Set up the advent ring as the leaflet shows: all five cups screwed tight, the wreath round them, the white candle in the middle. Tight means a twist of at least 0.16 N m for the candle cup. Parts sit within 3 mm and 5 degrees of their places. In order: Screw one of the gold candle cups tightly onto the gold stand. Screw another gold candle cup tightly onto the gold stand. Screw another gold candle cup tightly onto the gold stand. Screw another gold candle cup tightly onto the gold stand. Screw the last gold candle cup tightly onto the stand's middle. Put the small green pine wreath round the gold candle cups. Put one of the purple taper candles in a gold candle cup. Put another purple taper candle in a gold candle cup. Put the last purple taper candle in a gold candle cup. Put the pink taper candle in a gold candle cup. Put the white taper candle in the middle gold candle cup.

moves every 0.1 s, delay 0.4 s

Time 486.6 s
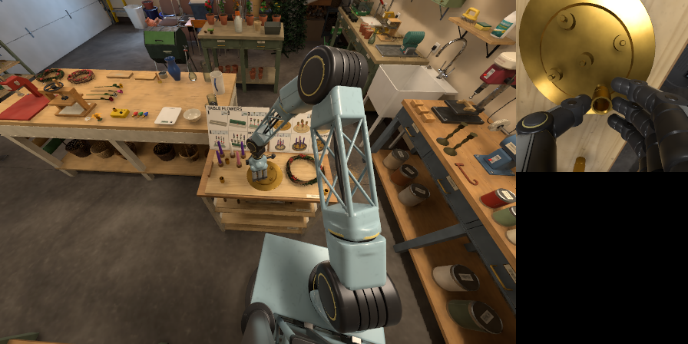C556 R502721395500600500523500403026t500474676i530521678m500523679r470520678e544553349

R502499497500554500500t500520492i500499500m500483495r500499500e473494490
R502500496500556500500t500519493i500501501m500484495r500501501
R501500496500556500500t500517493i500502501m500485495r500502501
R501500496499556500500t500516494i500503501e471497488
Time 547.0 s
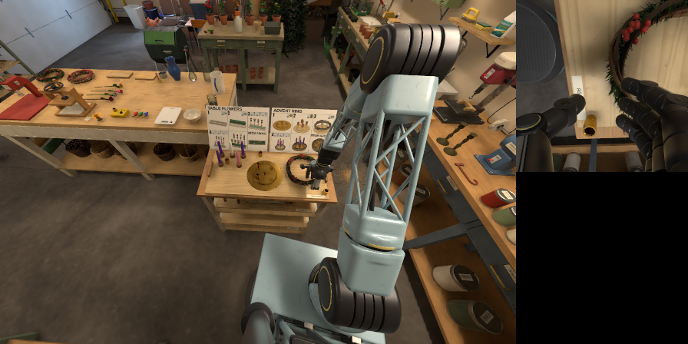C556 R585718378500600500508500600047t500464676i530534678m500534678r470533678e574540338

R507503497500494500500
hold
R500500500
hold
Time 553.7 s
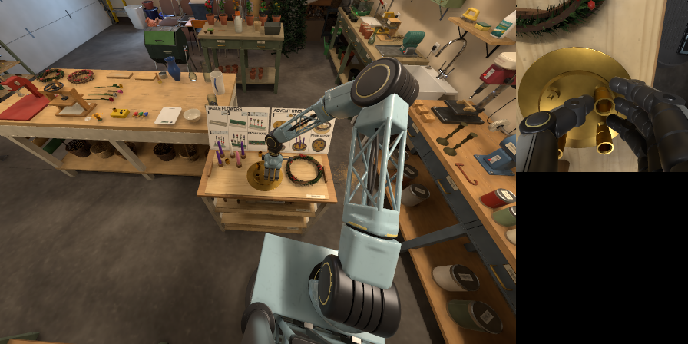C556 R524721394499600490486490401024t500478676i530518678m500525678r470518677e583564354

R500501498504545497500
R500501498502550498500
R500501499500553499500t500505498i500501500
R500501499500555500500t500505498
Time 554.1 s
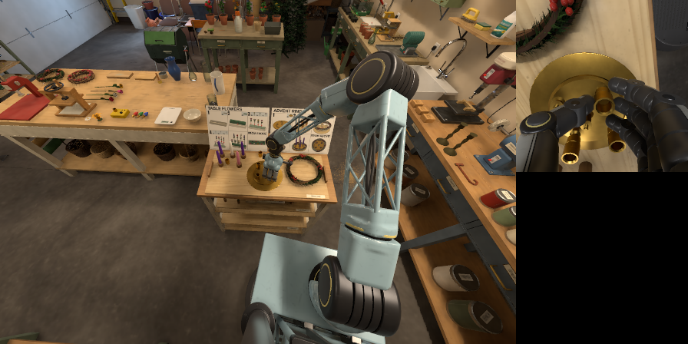C556 R524721394498600496455496411023t500478676i530517677m500525678r470517677e576558352

R500501499500557500500t500504498
R500501499500557500500
R499501499500557500500t500506498
R499500499500557499500t500507498i500499500m500493498r500499500
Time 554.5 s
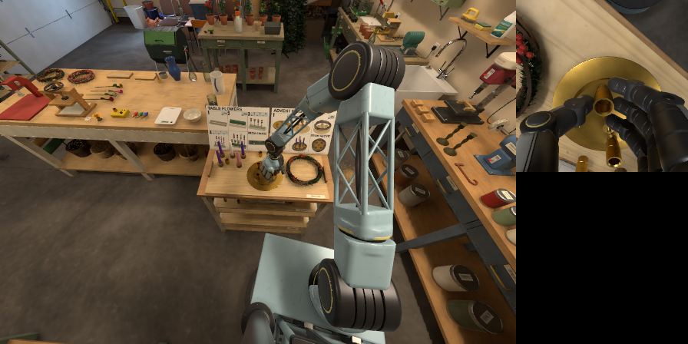C556 R524721394500600500408500461023t500478676i530516677m500524678r470517677e561552349

R499500499500557499500t500509498m500492498
R499500500500557500500
R499500500500557500500t500508498
R499501500500557500500t500507498m500493499
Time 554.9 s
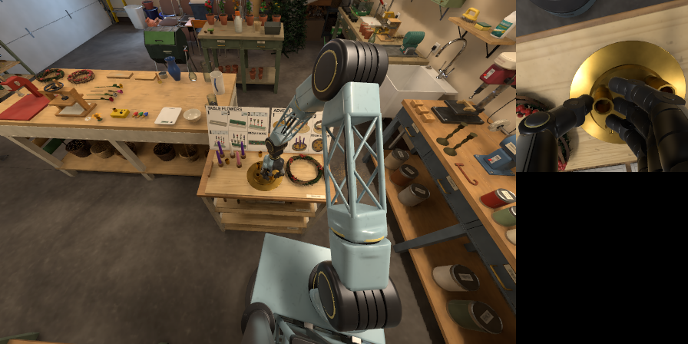C556 R524721394499600500409499541024t500477676i530517677m500524678r470517677e549549346

R499501500500557500500t500505498i500501500r500501500
R499501501500556500500m500494498
R499501501500556500500t500504498m500494498
R499501501500557500500i500501500
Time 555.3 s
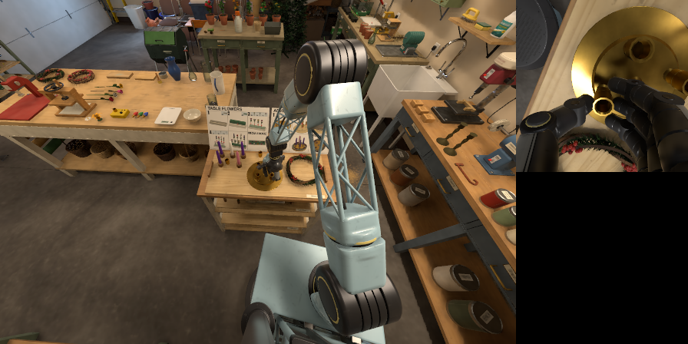C556 R524721393500600500469500595023t500478676i530516677m500524678r470516677e538548344

R499501501500557500500t500506498
R500501501500557500500t500507498i500499500m500493499r500499500
R500501501500557499500t500509497m500492498
R500501501499557499500i500498499
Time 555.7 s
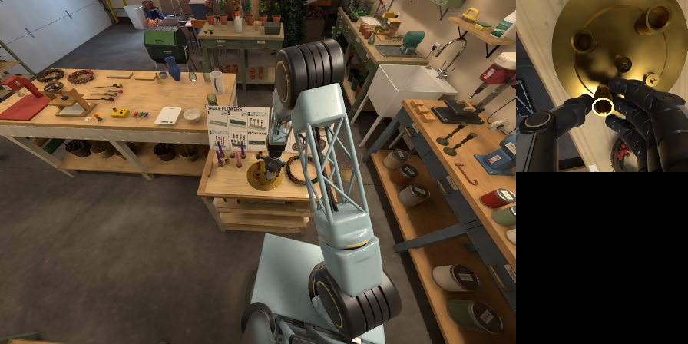C556 R524721393500600500548500588024t500477676i530517677m500524678r470517677e527549341

R500501501500556500500
R501501501500555500500t500508498
R502501501500554500500t500507498m500492498
R501501500500553499500t500507498i500501501
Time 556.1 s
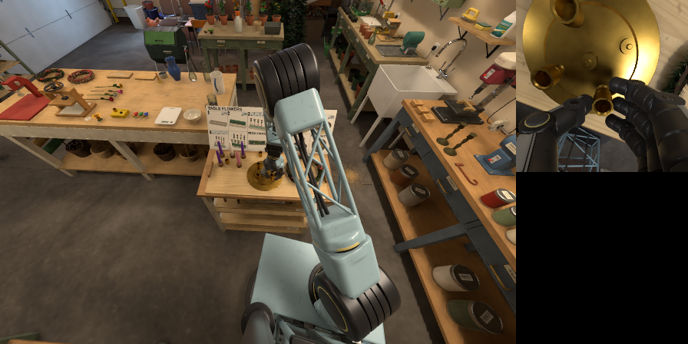C556 R524721393499600500594500534023t500477676i530517677m500524678r470517677e515551338

R501501500500552499500t500506498m500493498
R501501500500551500500
R502501500500550500500t500505498r500501500e474516492
R501501499500549500500m500493498
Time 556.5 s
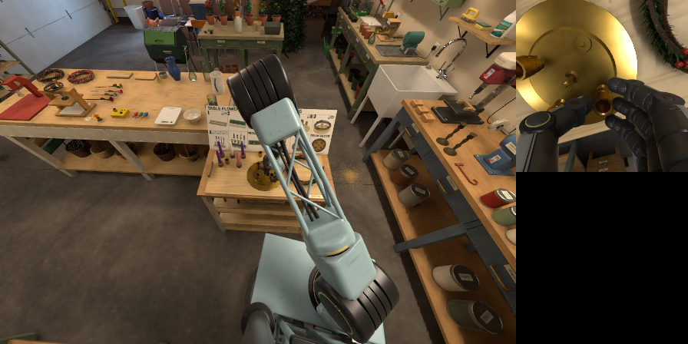C556 R524721394499600500584500446023t500478676i530516676m500524678r470516677e503555335

R501501499500548500500t500505499i500501500
R501501499500542500500
R501500500500525500500t500506498m500493498
hold
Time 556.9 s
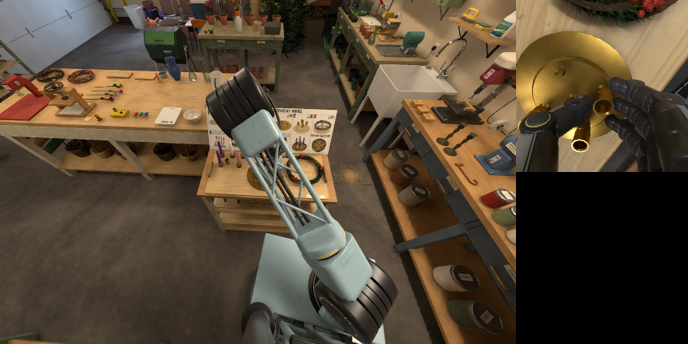C556 R524721394500600500534500406023t500478676i530517677m500524678r470516677e492560331

hold
hold
R500500499t500503499m500495499
R500499499t500501500m500499500
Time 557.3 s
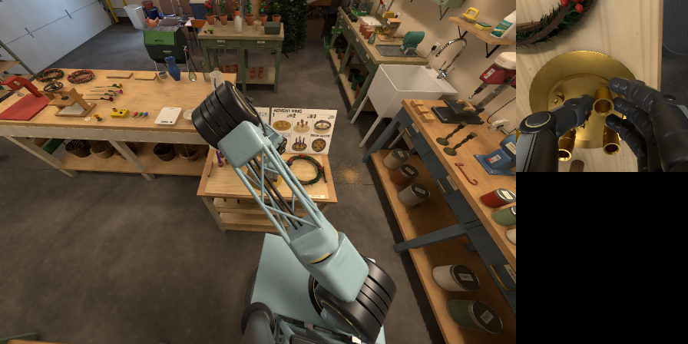C556 R524721394500600500470500405024t500478676i530518677m500524678r470517677e485565329

R500499499500499500500t500499500m500501500
R500498499500496500500i500501500r500501500
R501498499500483500500t500499500i500502500m500501500r500502500
R501499499500468500500m500502500
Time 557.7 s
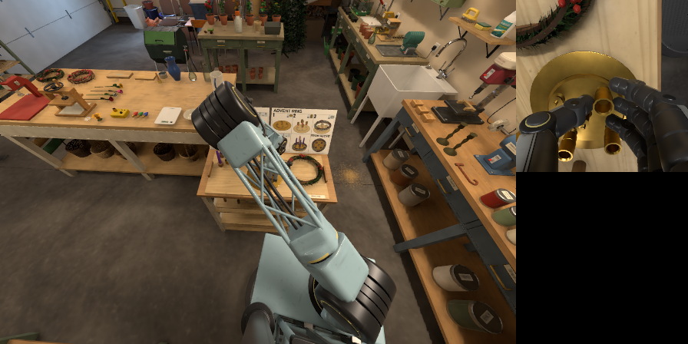C556 R524721394500600500469500405024t500477676i530518677m500524678r470517677e485565329

R501500499500458500500t500497499i500504500m500504500r500505500e515490505
R500499500500453500500t500492499i500509500m500507499r500509500
R499499499500451500500t500490499i500510501m500507500r500511501
R500499500500451500500m500504500
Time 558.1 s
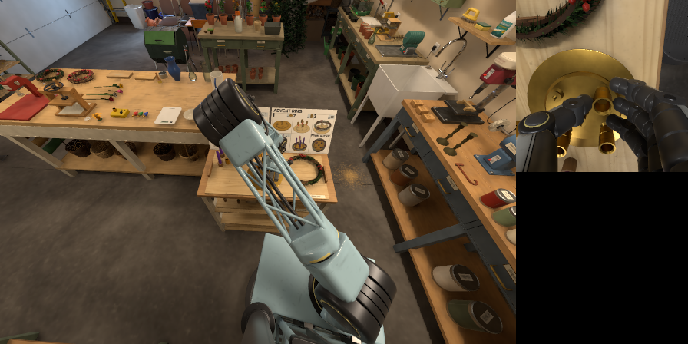C556 R524721394500600500485500401027t500475676i530519677m500525678r470518677e486563329

R500500500500450500500t500497500m500501500
R499500501500449500500i500502500m500498500
R500500501500448500500t500501500
R501500500500446500500i500501500
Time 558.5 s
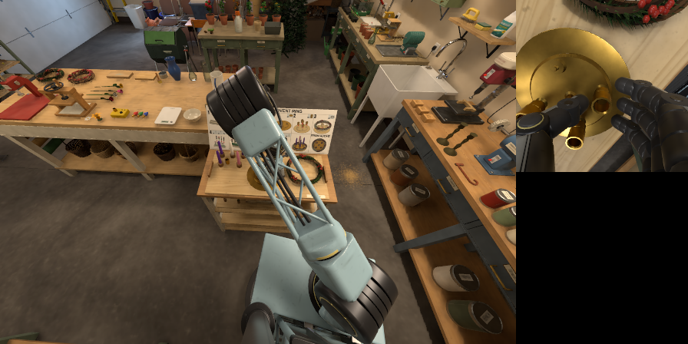C556 R524721393500600500543500410039t500469676i530526677m500531678r470526677e494558331

R500500499500445501500t500501500
R500499499500445501500
R501500500500446500500
R500499500500446500500
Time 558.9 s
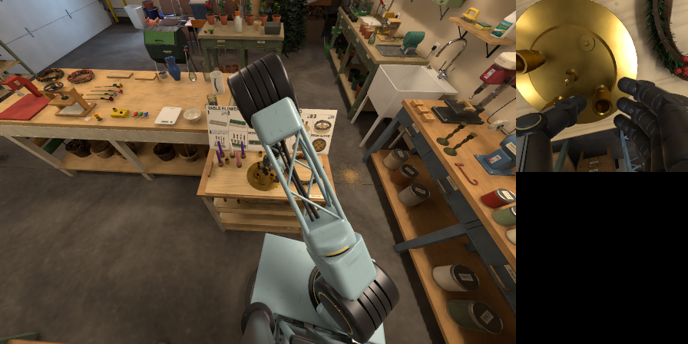C556 R524721393500600500596500472042t500466676i530530678m500531678r470530678e504554335

R500500500499445500500
R501500500499445500500
R501500500500445501500
R500500500500446501500
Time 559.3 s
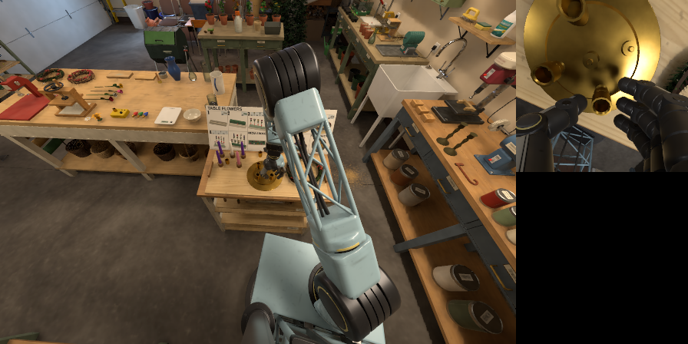C556 R524721393500600500587500549041t500467676i530530678m500531678r470530678e517550338

R501500500500446500500
R500500500500446500500
R500499500499445500500
R501499500499445500500
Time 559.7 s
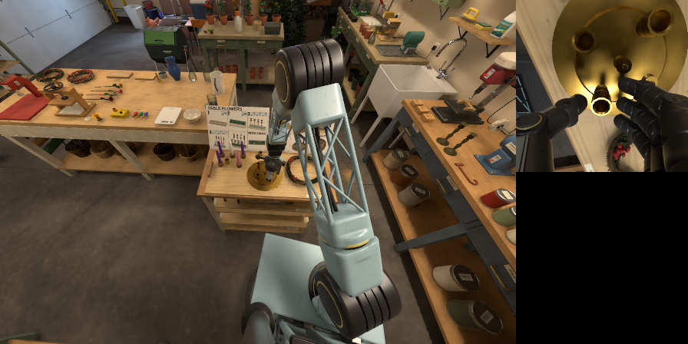C556 R524721393500600500525500597041t500467676i530530678m500531678r470530678e528548341

R501500500500446501500
R500500499500446501500
R500500500500446500500
R500500500500445500500
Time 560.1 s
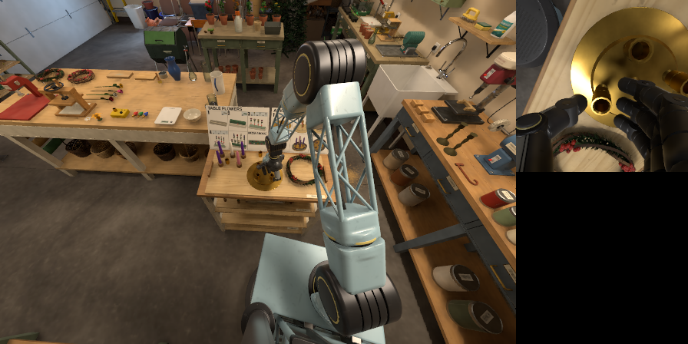C556 R524721394501600500448501585041t500467676i530530678m500531678r470530678e539548344

R499500500500445500500e526505506
R500500499500446500500
R500500499500446500500
R501500500499445500500
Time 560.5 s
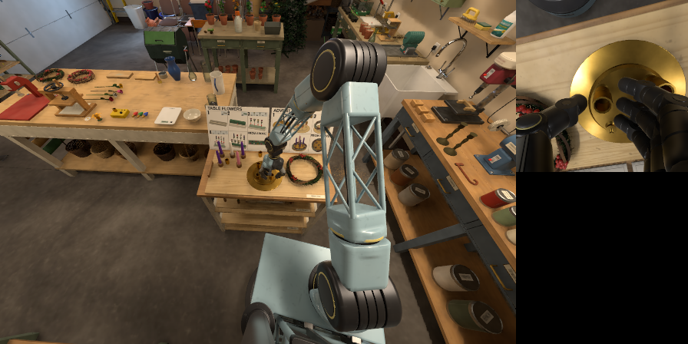C556 R524721394500600500405500533041t500467676i530530678m500531678r470530678e550549346

R501500500499446501500
R501500500500447501500
R500500500500448500500
R499500500500449500500
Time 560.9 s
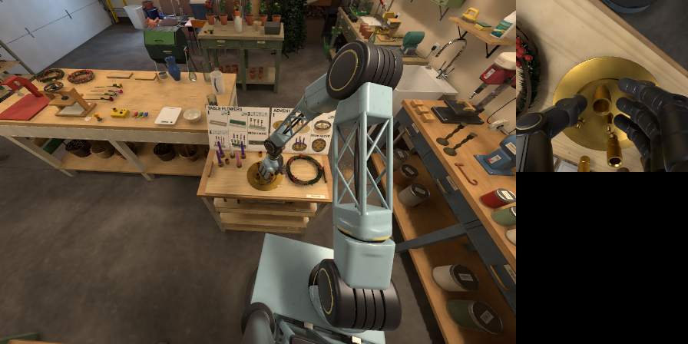C556 R524721394501600500416501446041t500467676i530530678m500531678r470530678e561552349

R499500500500455501500
R500500500500472501500
hold
hold
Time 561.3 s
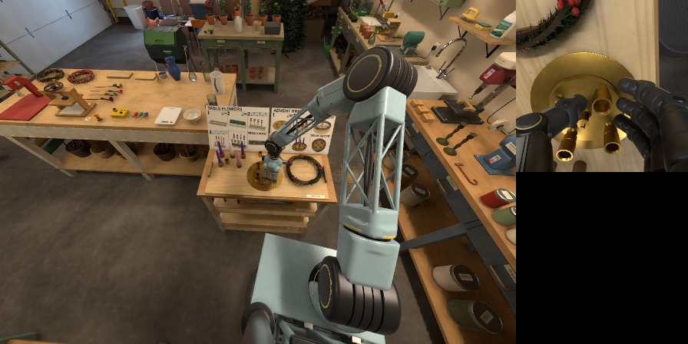C556 R524721394501600500477500403041t500467676i530530678m500531678r470530678e574556351

hold
Rt500501500i500498500m500498500r500498500
Rt500505500i500494500m500494500r500495500
Rt500508500i500491500m500491500r500491500
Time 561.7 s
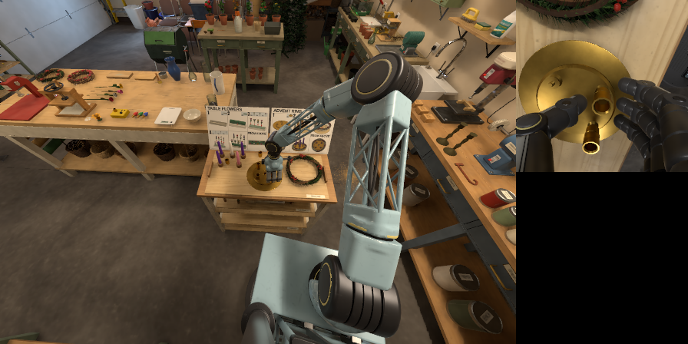C556 R524721394500600500511500401041t500467676i530530678m500531678r470530678e580560352

Rt500511500i500489500m500489500r500489500
Rt500510500i500495500m500495500r500495500
Rt500504501i500495500m500501500r500495500
Rt500504498i500498499m500495498r500499499
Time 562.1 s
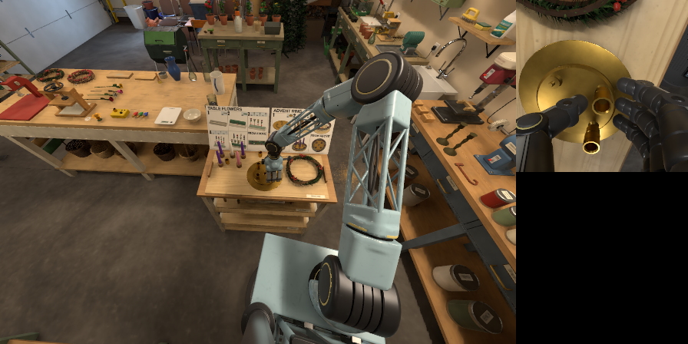C556 R524721394500600500511500401035t500469675i530527678m500528678r470527678e581560352

Rt500512494i500494497m500489496r500494497
R501500499500504500500t500519491i500492496m500485495r500491496
R501500499500518500500t500517493m500487496r500493498
R501500499500534500500t500519493i500494499m500484496r500494499
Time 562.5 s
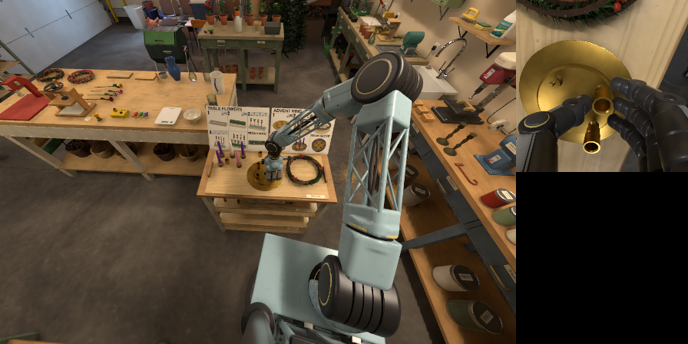C556 R524721394500600500511500401026t500476676i530520678m500525679r470520678e581560352

R500499499500545499500m500484495
R500500498500551499500
R500500498500554500500t500516494m500483495
R500500498500555500500t500514494i500501500m500484495r500501500
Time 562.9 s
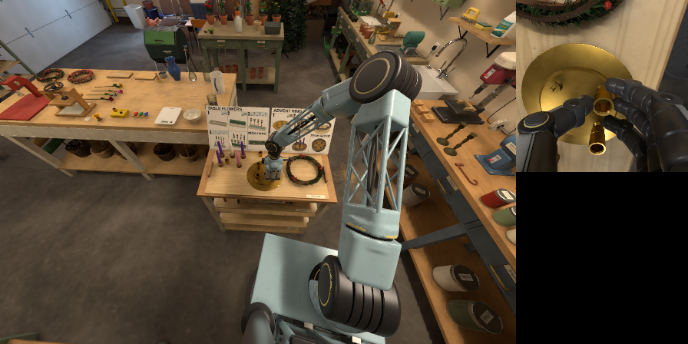C556 R524721394500600500494500400023t500478675i530512674m500524678r470511675e579559351

R500500498500556500500t500513496m500485496
R499500498500556499500t500512496i500502501r500502501
R499500498500556499500t500511496i500502501m500486496r500502501
R499500499500556499500t500511496
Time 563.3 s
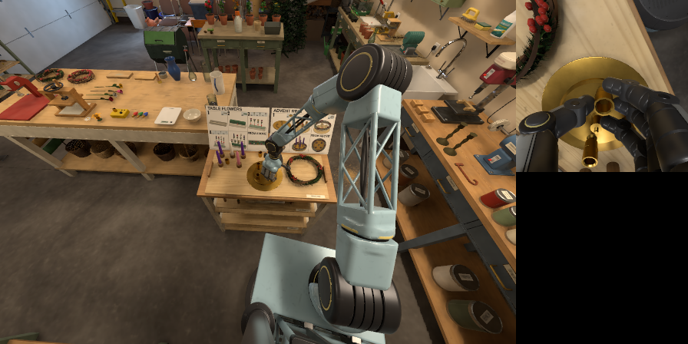C556 R524721394500600500436500423023t500479675i530509675m500525679r470509675e569554350

R499500499500556500500t500510496m500487496
R499500499500556500500i500501500r500502500
R499500499500556499500t500509497
R499500500500556499500
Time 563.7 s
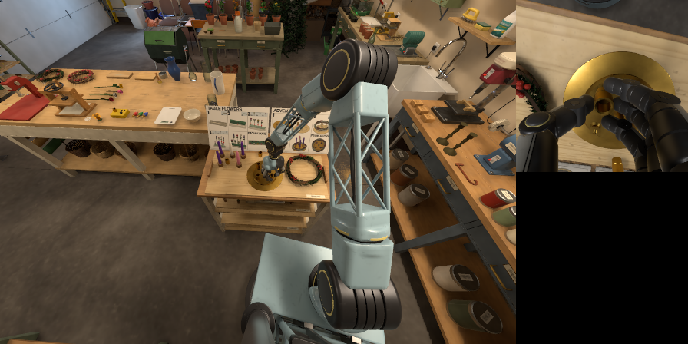C556 R524721394500600500400500502023t500478675i530511675m500524679r470511675e557551348

R499500500500555499500t500510496r500500501
R499500501500555500500t500511496m500486496r500499500
R499500501500555500500
R499500501500555499500
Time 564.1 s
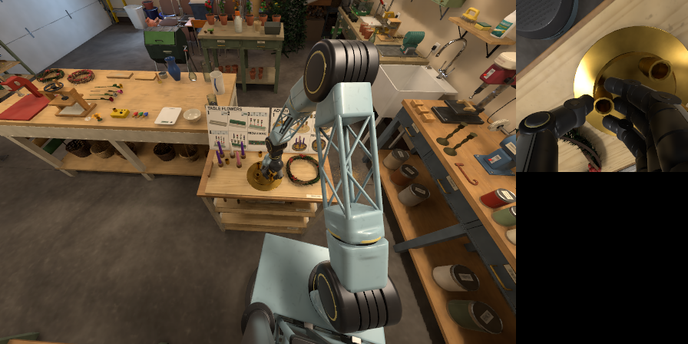C556 R524721393500600499432500574023t500478675i530512676m500524679r470512675e545549345

R500501501500555499500
R500501501501555499500
R500500501501555500500e468504491
R500500501500555500500
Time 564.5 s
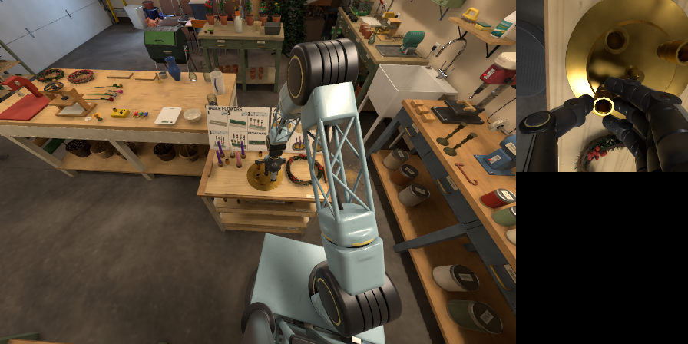C556 R524721393500600499506501600023t500478675i530512676m500524679r470512676e535548343

R500500501500555500500
R501500501500555499500
R501500501500555499500
R501500501500555500500
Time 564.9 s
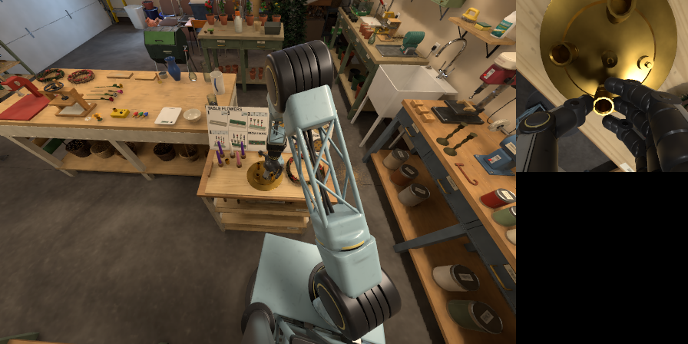C556 R524721393500600500576500566023t500478675i530512676m500524679r470512676e523549340

R501501500500554500500
R501501500500553500500
R501501500500551499500
R501501500500550499500
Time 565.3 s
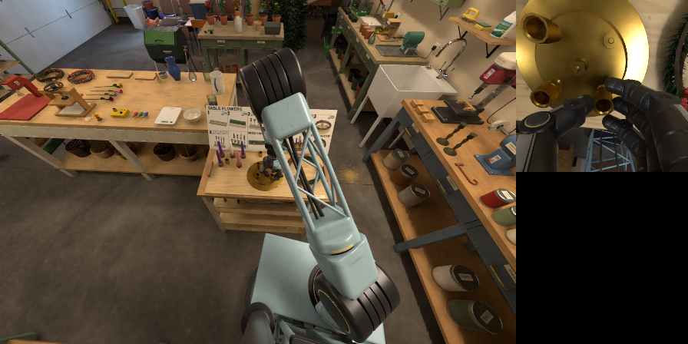C556 R524721393500600500600500491023t500478675i530512676m500524679r470512676e510552337

R501501500500549500500
R501501499500549500500
R501501499500548500500
R501501499500546500500
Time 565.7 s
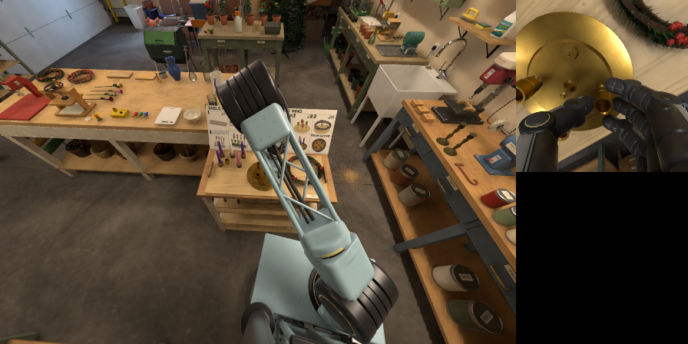C556 R524721394500600500572500431023t500478675i530512676m500524679r470512676e499556333

R501500499500543500500
R500500499500527500500
R500500499500510500500
R500500499
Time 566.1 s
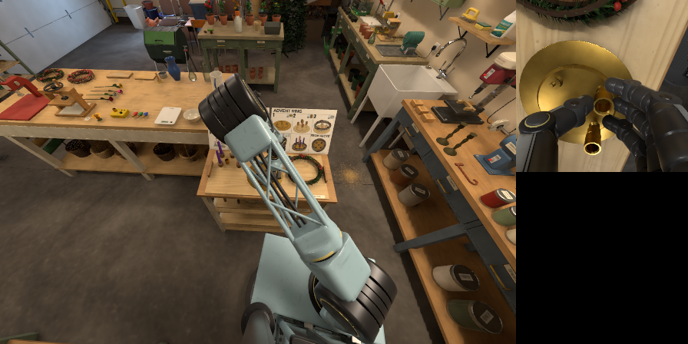C556 R524721394500600500502500400023t500478675i530512676m500524679r470512676e489562330

hold
Rt500507497m500490497
Rt500503499m500497499
Rt500499500m500501500
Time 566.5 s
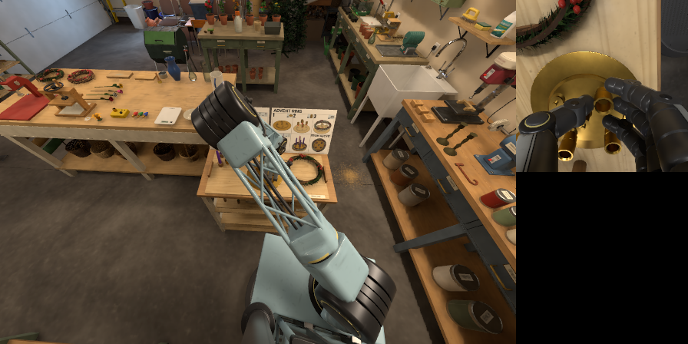C556 R524721394500600500469500405023t500478675i530512676m500524679r470512676e485565329

R500501499i500501500r500501500
R500501499500496500500i500502500m500501500r500502500e497502499
R500501499500483500500t500499500m500501500e503498501
R500500499500468500500t500497500i500504500m500503500r500504500
R500500499500457500500t500493500i500510501m500506500r500510501
R500500499500453500500t500490500i500515502m500507499r500514502
R500499500500451500500t500490500i500513502m500504499r500513502
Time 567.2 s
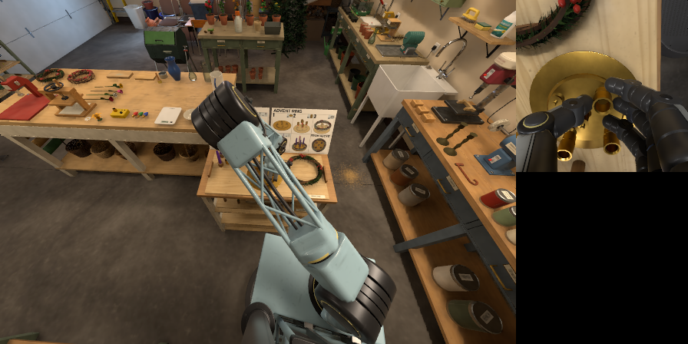C556 R524721394500600500471500404026t500476676i530512676m500525679r470513676e484565329

R500500501500451500500t500496500m500501499
R500499501500450500500t500501500i500504501m500499500r500505501
R500500499500449500500
R500499499500447500500t500502500i500502500
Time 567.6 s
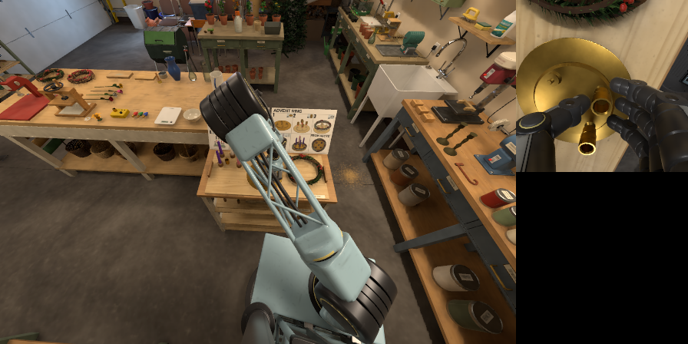C556 R524721393500600500526500403037t500470676i530521676m500530679r470521676e491560331

R501500500500446500500i500501500
R501499500500446501500
R500499500499446501500
R501499500500445500500
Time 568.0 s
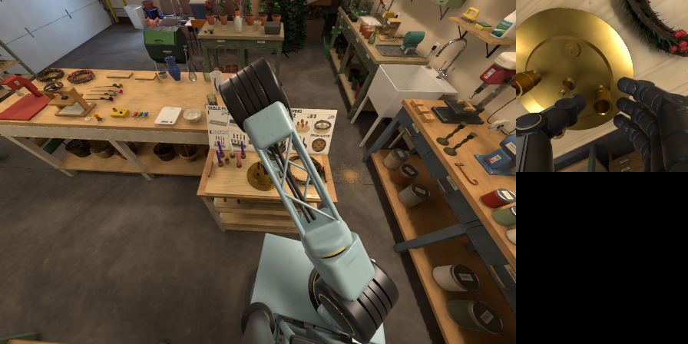C556 R524721393500600500584500445041t500466676i530529678m500531678r470530678e502555334

R500500500500445500500
R500500500500445500500
R500500500499446500500
R500499500499446501500
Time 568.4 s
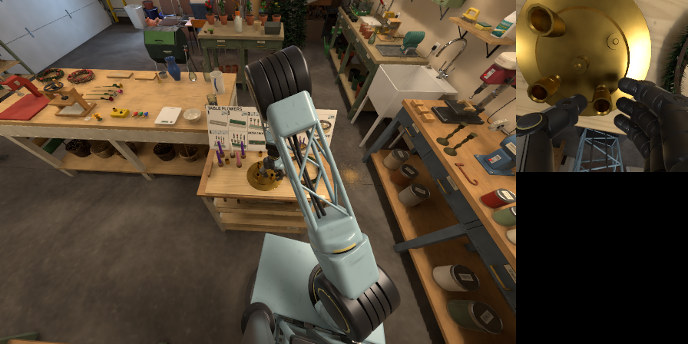C556 R524721393500600500598500521040t500467676i530530678m500531678r470530678e514551338

R500499500500445501500
R501500500500445501500e524498506
R500500499500446500500
R499500500500446500500
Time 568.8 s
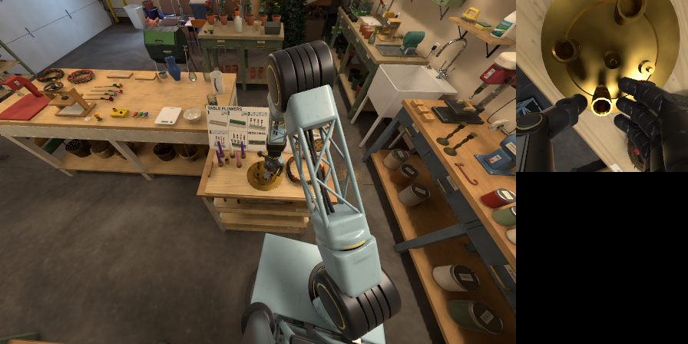C556 R524721393501600500553500585040t500467676i530530678m500531678r470530678e525549341

R500500500500445500500
R501500500499445500500
R500500499499446500500
R499500500500446500500
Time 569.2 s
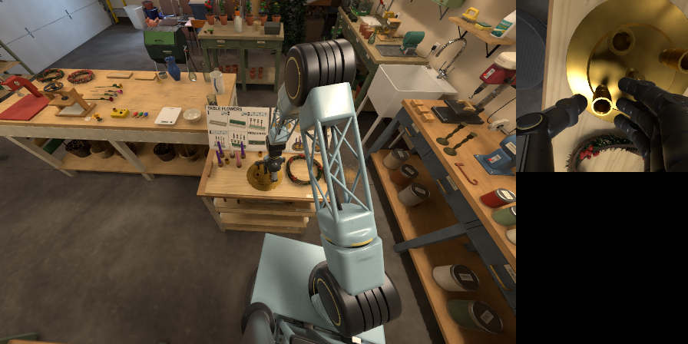C556 R524721393500600500476500597040t500467676i530530678m500531678r470530678e535548343

R500500500500445501500
R501500500500445501500
R501500500500446500500
R500500500500446500500
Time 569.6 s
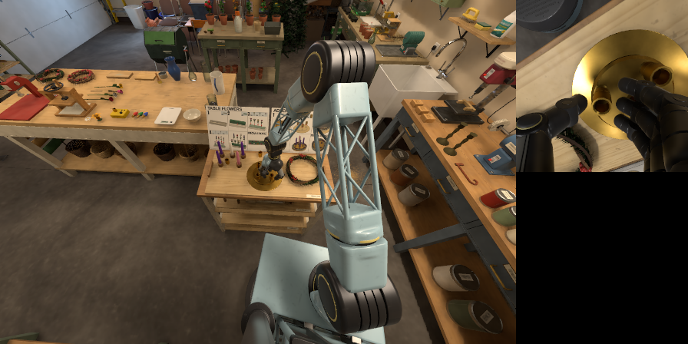C556 R524721394501600500419501559040t500467676i530530678m500531678r470530678e545549346

R500500500500445500500
R501500500500446500500
R501500499499447500500
R500500499499448501500
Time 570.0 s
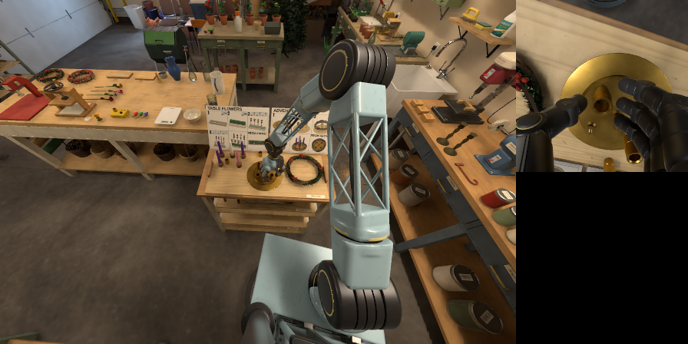C556 R524721394500600500401500483040t500467676i530530678m500531678r470530678e557551348

R500500500500449501500
R501500500500455501500
R500500500500473500500
R500501500500490500500
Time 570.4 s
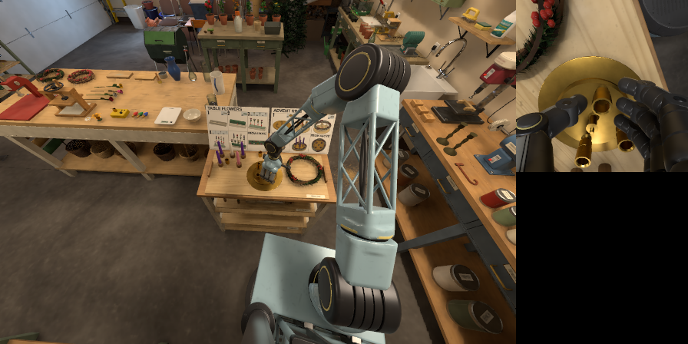C556 R524721393501600500451500413040t500467676i530530678m500531678r470530678e569555350

R500500500
hold
hold
Rm500499500r500499500
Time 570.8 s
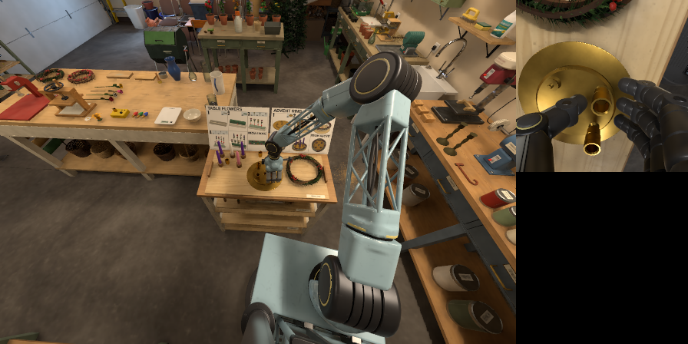C556 R524721393500600500510500400040t500467676i530530678m500531678r470530678e579559352

Rt500504500i500497500m500496500r500496500
Rt500507500i500493500m500492500r500493500
Rt500510500i500490500m500490500r500490500
Rt500501500i500500501m500499500r500499500
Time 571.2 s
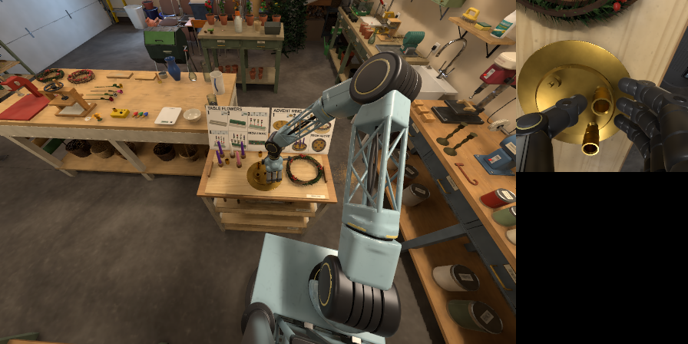C556 R524721393500600500511500401040t500467676i530530678m500531678r470530678e580559352

Rt500507498i500497499m500497499r500496499
Rt500515494i500494497m500492497r500493497
Rt500525489i500488495m500486495r500488495
Rt500523490r500490496
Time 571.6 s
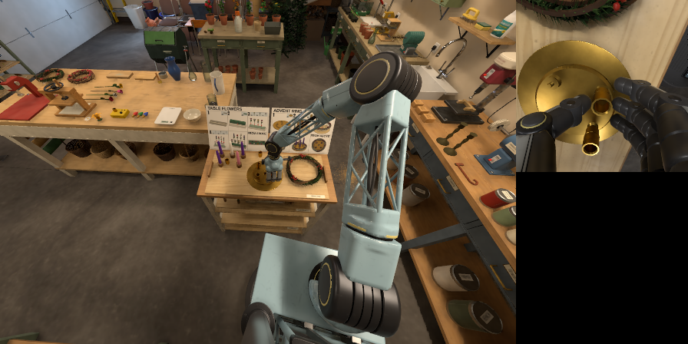C556 R524721393500600500511500401027t500474676i530523678m500524679r470523678e580559352

R500499498500511500500t500522491i500492498m500484495r500493498
R500499497500527500500m500483495
R500499497500540500500r500497500
R499499497500548500500m500482494
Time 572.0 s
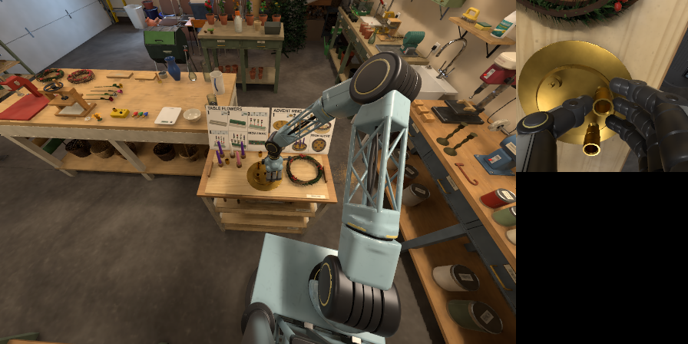C556 R524721394500600500511500401023t500478674i530516675m500524678r470515675e580560352

R499499497500553500500
R499499497500555499500t500520492
R499499498500556499500t500519493i500500501m500482495
R498499498500556499500r500501501
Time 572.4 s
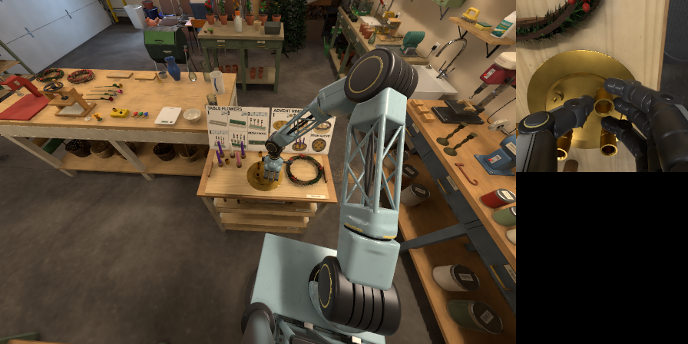C556 R524721394500600500478500402023t500479674i530511674m500525678r470510674e575557351

R498499498501556500500t500518493i500501501
R498499498501556500500
R498499499500556499500t500516494m500482495
R498499500500556499500t500515495m500483495r500501501
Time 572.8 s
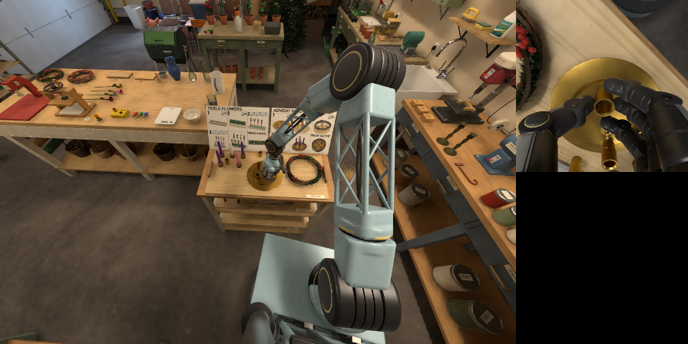C556 R525721394500600499411500454023t500479674i530511674m500525678r470509674e564553349

R497499500500555500500t500513495i500501501
R498500500500555500500t500513495i500502501r500502501
R498500501500556500500t500512495m500484495
R498500501500556499500t500511496i500502501m500485496
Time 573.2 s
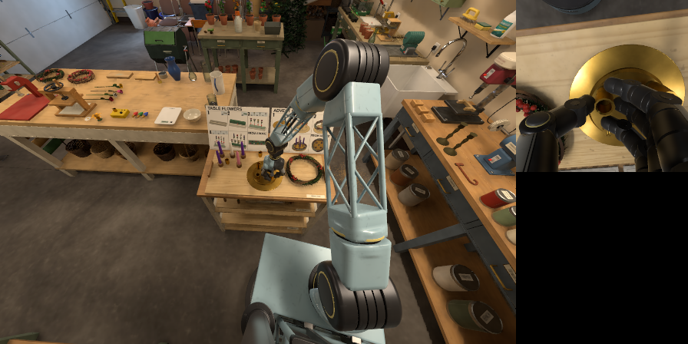C556 R525721393500600500405500532023t500479675i530511675m500525679r470510674e552550347

R498500501500556499500r500502500
R499500501500556500500t500511496
R499500501500555500500t500510496i500501500
R500500501500555499500m500486496
